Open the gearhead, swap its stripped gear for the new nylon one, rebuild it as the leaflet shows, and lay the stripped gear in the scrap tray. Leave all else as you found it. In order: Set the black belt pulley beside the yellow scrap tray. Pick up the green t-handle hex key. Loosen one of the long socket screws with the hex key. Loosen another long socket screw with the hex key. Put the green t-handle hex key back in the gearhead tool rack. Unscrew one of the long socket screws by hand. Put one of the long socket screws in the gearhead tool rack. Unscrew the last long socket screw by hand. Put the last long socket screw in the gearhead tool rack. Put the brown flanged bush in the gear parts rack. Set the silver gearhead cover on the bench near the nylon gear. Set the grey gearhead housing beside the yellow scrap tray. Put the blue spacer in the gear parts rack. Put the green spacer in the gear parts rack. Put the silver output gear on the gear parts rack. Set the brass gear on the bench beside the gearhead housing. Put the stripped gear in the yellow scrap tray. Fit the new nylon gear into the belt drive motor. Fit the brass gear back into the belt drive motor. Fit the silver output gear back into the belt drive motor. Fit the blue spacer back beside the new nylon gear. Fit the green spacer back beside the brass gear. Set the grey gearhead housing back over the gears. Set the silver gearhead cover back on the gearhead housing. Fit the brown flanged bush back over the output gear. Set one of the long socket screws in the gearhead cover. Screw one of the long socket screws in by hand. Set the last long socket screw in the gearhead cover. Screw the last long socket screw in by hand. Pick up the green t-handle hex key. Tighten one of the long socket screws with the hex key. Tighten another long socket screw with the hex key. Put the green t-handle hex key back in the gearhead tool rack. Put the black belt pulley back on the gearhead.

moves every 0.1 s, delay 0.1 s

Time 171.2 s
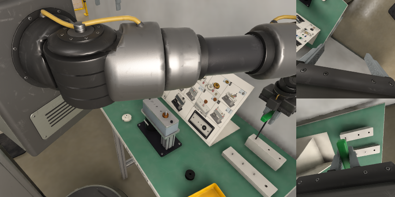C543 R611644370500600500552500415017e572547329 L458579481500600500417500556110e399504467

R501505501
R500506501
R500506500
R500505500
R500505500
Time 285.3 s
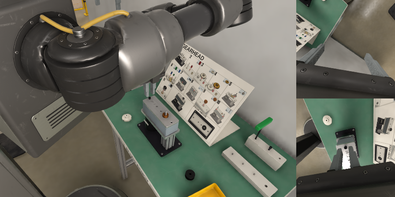C543 R503639402500600499585501553018e550542375 L458579481500600500417500556110e399505466

hold
R500500500
hold
hold
R500503499
R500506499
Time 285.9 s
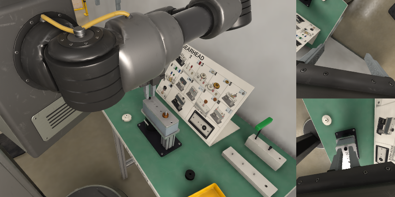C543 R503641402500600500585500553018e550544375 L458579481500600500417500556110e399505466

R500508498
R500508499
R500505499
hold
hold
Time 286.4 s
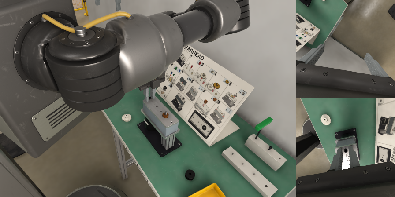C543 R503644401500600500585500553018e550547375 L458579481500600500417500556110e399505466

R500500500
hold
hold
R500500500500500500497
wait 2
R500500500500500500497
hold
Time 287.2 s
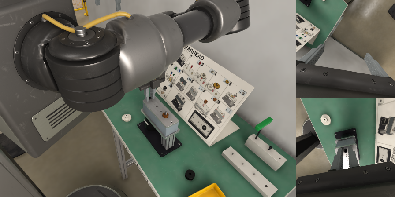C543 R503644401500600500585500553012e550547375 L458579481500600500417500556110e399505466

R500500500500500500497
hold
R500500500500500500497
hold
hold
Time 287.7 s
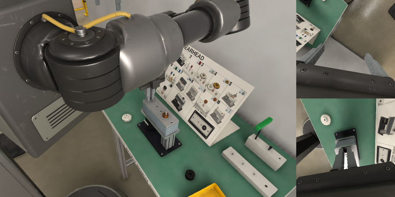C543 R503645402500600500585500553009e550547375 L458579481500600500417500556110e399505466

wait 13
R499500500500496500500
R499500500500490500500
R499500500500486500500
R500500499500484500500
R500500499500483500500
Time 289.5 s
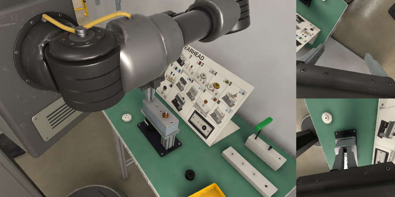C543 R503645402500600500579500562009e550547375 L458579481500600500417500556110e399505466

R500500499500483500500
R500500499500483500500
R500500500500483500500
R499500500500484500500
R499500499500484500500
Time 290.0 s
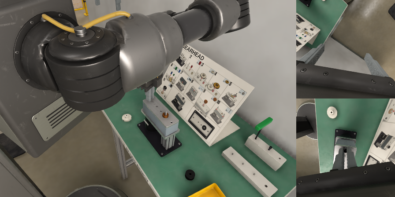C543 R503644402500600500557500582009e549546375 L458579481500600500417500556110e399505466

R499500500500483500500
R500500500500483500500
R500500500500483500500
R499500500500483500500
R500500499500483500500
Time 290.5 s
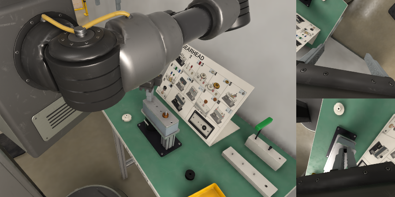C543 R503644402500600500532500595009e549545376 L458579481500600500417500556110e399505466

R500500499500484500500
R500500499500484500500
R500500500500483500500
R500500500500487500500
R500500500500493500500
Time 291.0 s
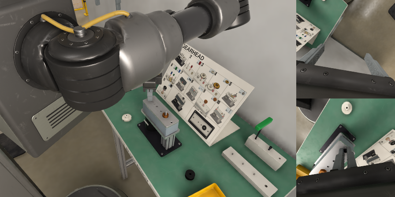C543 R503644402500600500503500600009e549545376 L458579481500600500417500556110e399505466

hold
hold
hold
R500500500500495500500
R500500500500486500500
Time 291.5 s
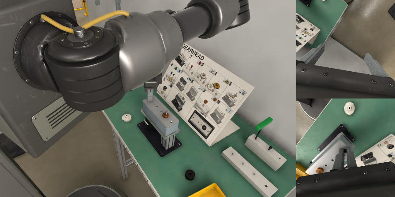C543 R503644402500600500496500600009e549544376 L458579481500600500417500556110e399505466

R500500500500478500500
R500500500500475500500
R500500500500475500500
R500500500500475500500
R500500500500480500500
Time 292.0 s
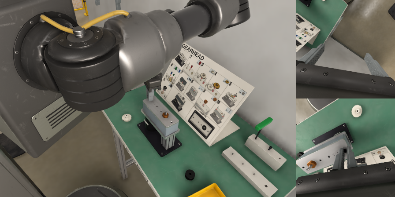C543 R503644402500600500463500593009e548544376 L458579481500600500417500556110e399505466

hold
R500500499500497500500
hold
hold
R500500500500500500507
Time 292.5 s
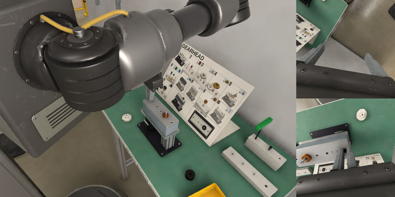C543 R503644402500600500447500585009e548543377 L458579481500600500417500556110e399505466

hold
hold
hold
hold
hold
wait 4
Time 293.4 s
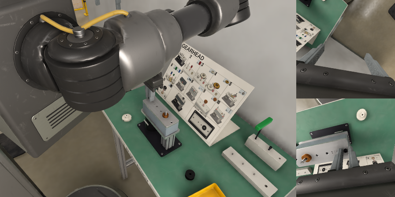C543 R503644402500600500447500585016e548543377 L458579481500600500417500556110e399505466

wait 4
R500500499500507500500
R500500499500519500500
R499500499500529500500
R499499500500533500500
R500499500500534500500
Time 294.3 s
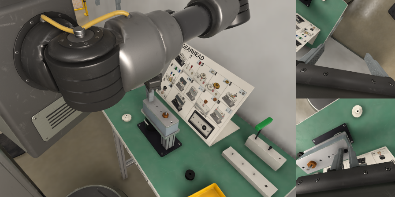C543 R503645402500600500473500596016e549544376 L458579481500600500417500556110e399505466

R500500500500534500500
R500500500500533500500
R500500500500533500500
R500500500500533500500
R499500500500533500500
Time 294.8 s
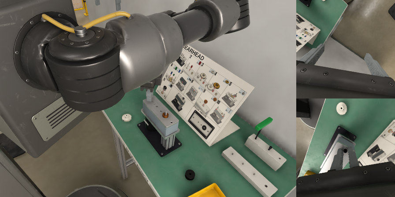C543 R503644402500600500530500595016e549547375 L458579481500600500417500556110e399505466

R499500500500533500500
R499500499500534500500
R500500499500534500500
R500500500500534500500
R500500500500534499500
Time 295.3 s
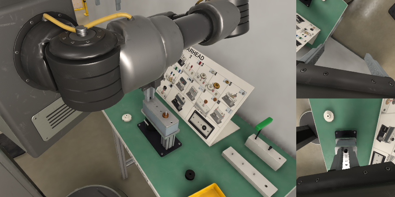C543 R503644402500600500577500563016e550549374 L458579481500600500417500556110e399505466

R500500500500534499500
R500500500500533500500
R500500500500533500500
R500500500500533500500
R500500500500534500500
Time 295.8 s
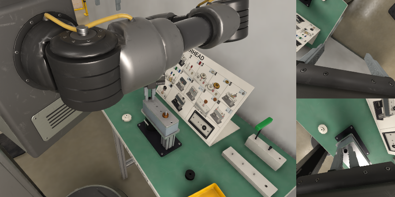C543 R503644402500600500599500510016e550552374 L458579481500600500417500556110e399505466

R500500500500534500500
R500500500500534500500
R500500500500533500500
R500500500500533500500
R500500499500533500500
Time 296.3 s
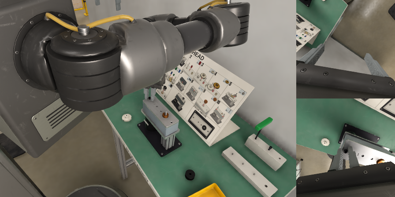C543 R503645402500600500589500454016e551554373 L458579481500600500417500556110e399505466

R500500499500534500500
R500499500500533500500
R499500500500526499500
R500500500500514499500
R499500500
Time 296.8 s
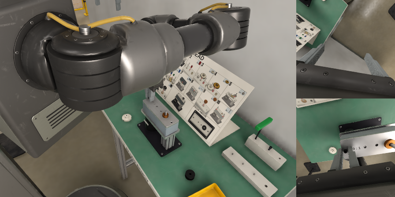C543 R503645402500600500554500416016e551556372 L458579481500600500417500556110e399505466

hold
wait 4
R500500500500500500497
R500500500500500500497
hold
R500500499500500500497
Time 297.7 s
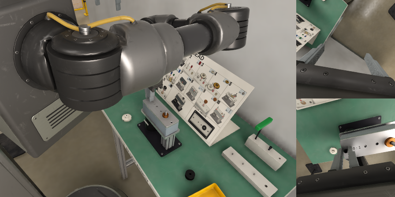C543 R503644402500600500553500415013e551556372 L458579481500600500417500556110e399505466

R500500499500500500497
hold
R500500500500500500497
hold
hold
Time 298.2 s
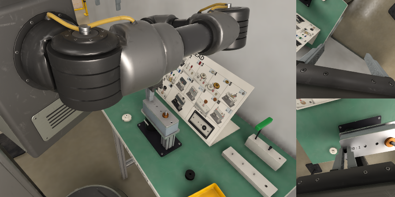C543 R503644402500600500553500415009e551556372 L458579481500600500417500556110e399505466

hold
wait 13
R500500500500491500500
R500500500500475500500
R500500500500463500500
R500500500500458500500
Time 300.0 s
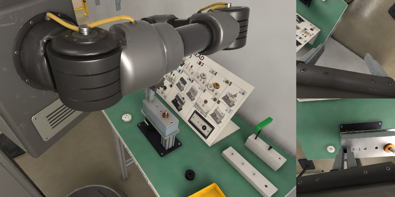C543 R503644402500600500570500429009e551556372 L458579481500600500417500556110e399505466

R500500500500457500500
R500500500500456500500
R500500500500456500500
R500500500500457500500
R500500500500457500500
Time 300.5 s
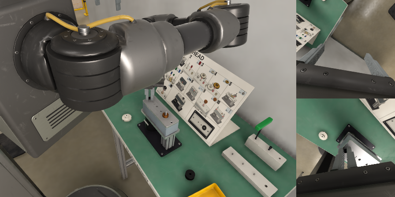C543 R503644402500600500600500495009e551555373 L458579481500600500417500556110e399505466

R500500500500457500500
R500500500500457500500
R500500500500457500500
R500500500500457500500
R500500500500457500500
